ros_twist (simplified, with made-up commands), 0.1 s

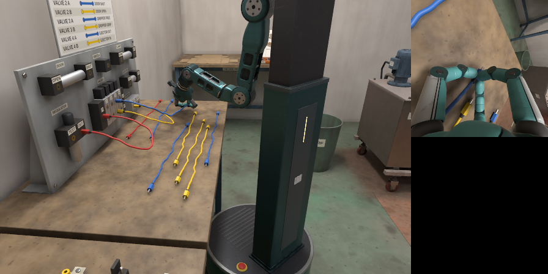R 476 53 832, 39 -54 -75, -48 -81 34, 7, tips 0 -14 139, 4 2 137, -15 9 138. Base. Camera -690 864 1290, 71 -56 -42, -62 -78 -2

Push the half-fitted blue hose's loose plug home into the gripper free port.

twist: {linear: {x: 0.048, y: 0.020, z: -0.052}, angular: {x: -0.01, y: 0.02, z: 0.13}}
gripper: {position: 0.000}
thumb: {thumb_x: 0.000, thumb_y: 0.008, thumb_z: -0.011}
index: {index_x: 0.000, index_y: 0.000, index_z: 0.000}
middle: {middle_x: 0.000, middle_y: 0.000, middle_z: 0.000}
cmd_vel: {linear: {x: 0.000, y: 0.000}, angular: {z: 0.00}}
